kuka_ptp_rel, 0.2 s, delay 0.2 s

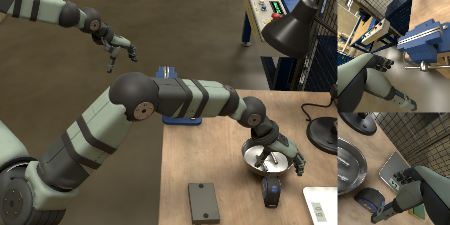R joints 140 13 -10 77 23 -26 13, 603 -446 997, 0 0 -100, 68 -74 0, 81, tips 13 -10 103, 18 89 104, 3 89 105, -11 90 102. L joints 160 0 20 101 19 -22 4, 550 111 1056, 0 0 -100, -100 0 0, 81, tips 13 10 103, 18 -89 104, 3 -89 105, -11 -90 102. Torso joints 655. Camera -84 -747 1730, 54 55 -63, 72 -69 2

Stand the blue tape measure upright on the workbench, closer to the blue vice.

R: PTP_REL {A1 -1.61, A2 0.78, A3 0.70, A4 2.69, A5 -0.59, A6 4.28, A7 1.05}
R: GRIP(69.4)
R: SET_thumb({thumb_x 0.0, thumb_y 7.3, thumb_z 0.1})
R: SET_index({index_x 0.0, index_y -7.3, index_z 0.1})
R: SET_middle({middle_x 0.0, middle_y -6.5, middle_z 0.0})
R: SET_ring({ring_x 0.0, ring_y -6.7, ring_z 0.0})
